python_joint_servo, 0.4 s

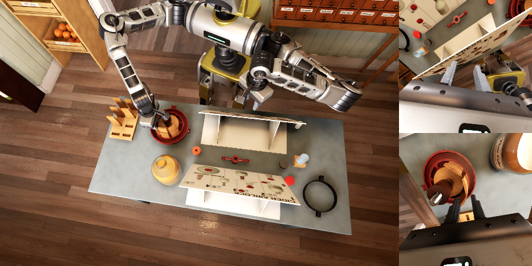R joints 110 25 -120 91 -71 69 127, 477 -110 1015, 1 0 -100, 94 35 1, 27. L joints 108 65 -71 131 120 -111 51, 279 235 1182, 0 1 -100, -38 -93 -1, 40. Torso joints 478. Base. Camera 716 323 1922, -30 -24 -92, -50 86 -7
right.servo_j([1.926, 0.428, -2.101, 1.581, -1.234, 1.206, 2.220])
right.gripper.move(0.027)
left.servo_j([1.878, 1.131, -1.239, 2.288, 2.094, -1.929, 0.884])
left.gripper.move(0.040)
torso.move(0.478)
base.move(0.000, 0.000, 0.000)

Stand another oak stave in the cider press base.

right.servo_j([1.958, 0.632, -2.133, 1.604, -1.262, 1.254, 2.041])
